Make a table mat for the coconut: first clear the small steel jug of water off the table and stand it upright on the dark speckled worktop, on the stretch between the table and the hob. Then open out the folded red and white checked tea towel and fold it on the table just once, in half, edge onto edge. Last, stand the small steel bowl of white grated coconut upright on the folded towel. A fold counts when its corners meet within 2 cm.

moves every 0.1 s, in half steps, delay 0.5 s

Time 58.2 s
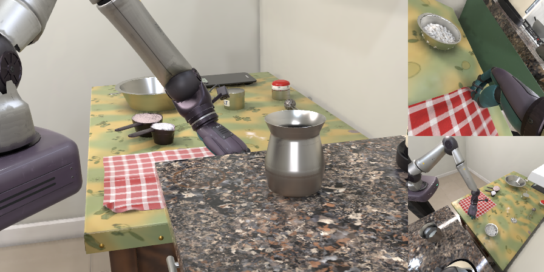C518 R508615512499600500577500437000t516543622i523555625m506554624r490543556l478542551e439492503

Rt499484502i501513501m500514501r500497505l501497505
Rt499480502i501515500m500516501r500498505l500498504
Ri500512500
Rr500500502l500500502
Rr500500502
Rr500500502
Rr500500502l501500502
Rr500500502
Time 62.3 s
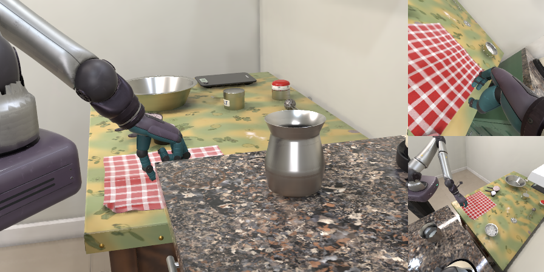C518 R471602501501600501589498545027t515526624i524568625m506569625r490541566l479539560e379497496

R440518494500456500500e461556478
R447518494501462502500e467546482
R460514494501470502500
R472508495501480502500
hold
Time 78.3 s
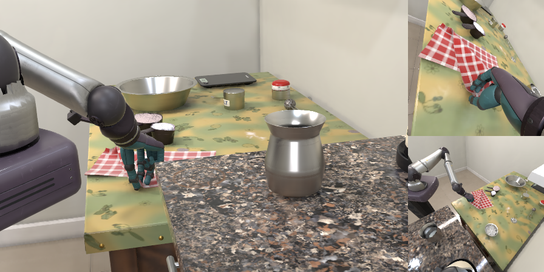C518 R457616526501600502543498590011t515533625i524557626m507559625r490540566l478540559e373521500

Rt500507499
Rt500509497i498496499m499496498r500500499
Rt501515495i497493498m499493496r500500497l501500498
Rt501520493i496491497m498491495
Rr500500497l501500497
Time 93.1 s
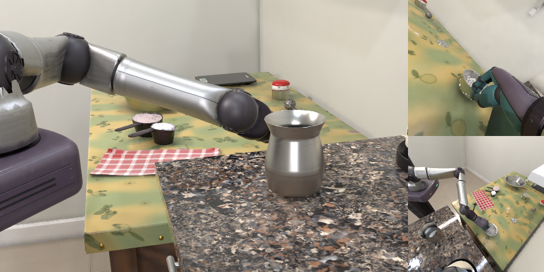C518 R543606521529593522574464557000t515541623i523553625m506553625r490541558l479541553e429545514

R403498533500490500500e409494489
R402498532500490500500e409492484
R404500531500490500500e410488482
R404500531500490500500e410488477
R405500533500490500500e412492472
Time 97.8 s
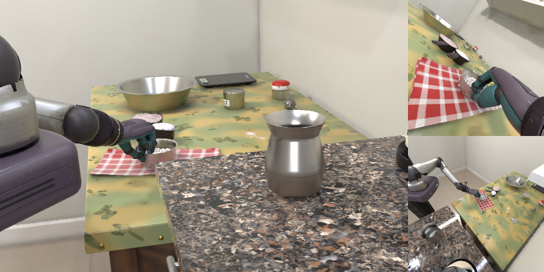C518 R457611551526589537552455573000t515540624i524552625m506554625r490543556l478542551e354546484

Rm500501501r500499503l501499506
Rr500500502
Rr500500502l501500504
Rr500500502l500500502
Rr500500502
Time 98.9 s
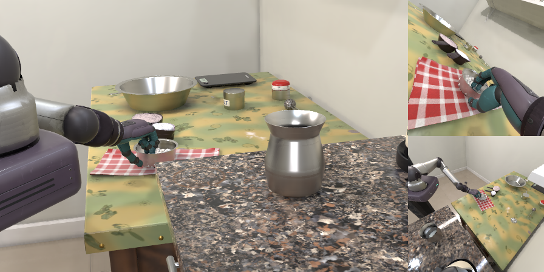C518 R457611551526589537552455573026t515526624i524568626m506567626r490541565l478539559e354546484

R501464497e496474500
R500446496
R496434495498502501500
R490430492496504502500
R479428483493512508500
R465426472486520513500
R456422465482526517500
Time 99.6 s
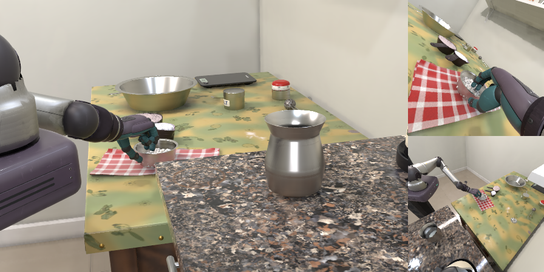C518 R457609551526589537552455573026t515526624i524568626m506567626r490541566l478539559e354544484

R449420462479528521500
R451422461479528521500
R453426464480526518500
R462440471483522515500
R471458480487516510500
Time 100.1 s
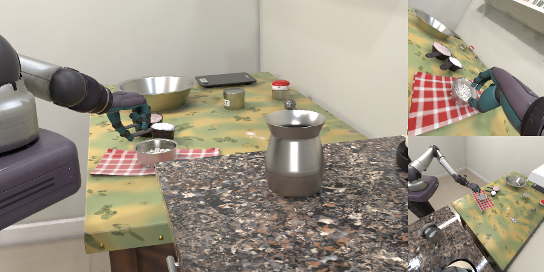C518 R453594549525592532558460571026t515526624i524568626m506567626r490541566l478539559e353521483

R483474488
R492488493497504503500
hold
hold
hold
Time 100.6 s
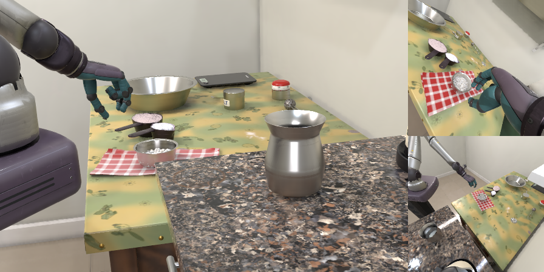C518 R442578540516598513576480561026t515526624i524568626m506567626r490541566l478539559e366478469

hold
hold
hold
hold
hold
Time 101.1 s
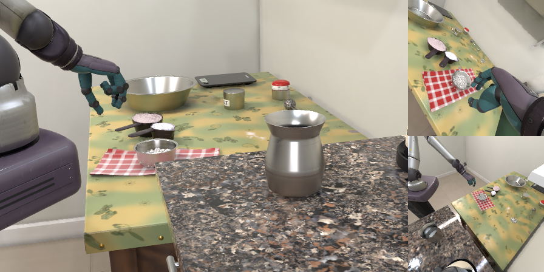C518 R441576539514598510578483560026t515526624i524568626m506567626r490541566l478539559e370471466

hold
hold
hold
hold
hold
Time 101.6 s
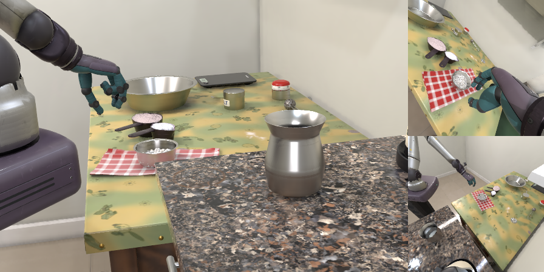C518 R441576539514598510578483560026t515526624i524568626m506567626r490541566l478539559e370471466

hold
hold
hold
hold
hold
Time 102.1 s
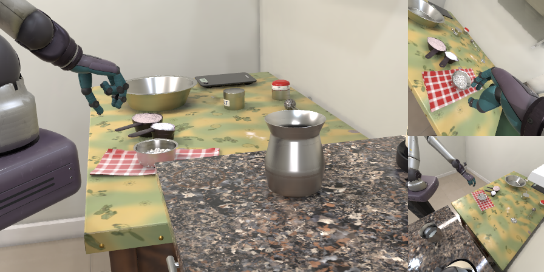C518 R441576539514598510578483560026t515526624i524568626m506567626r490541566l478539559e370471466

done
